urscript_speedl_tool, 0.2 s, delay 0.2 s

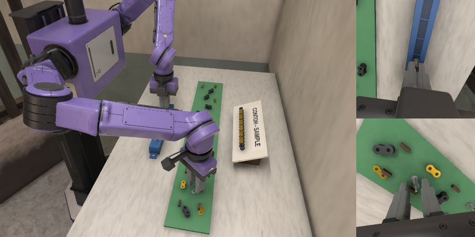R 51 604 460, 0 100 0, -63 0 78, 22. L -51 572 789, 0 100 0, -98 0 18, 4. Base. Camera 643, 0 62 78, 100 0 0

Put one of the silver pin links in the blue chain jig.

speedl(in_tool([0.000, 0.002, 0.003, 0.00, 0.00, 0.00]), a=5) # right
rq_move(194) # right
speedl(in_tool([0.000, 0.000, 0.020, 0.00, 0.00, 0.00]), a=5) # left
rq_move(255) # left
set_base([0.000, 0.000, 0.00])
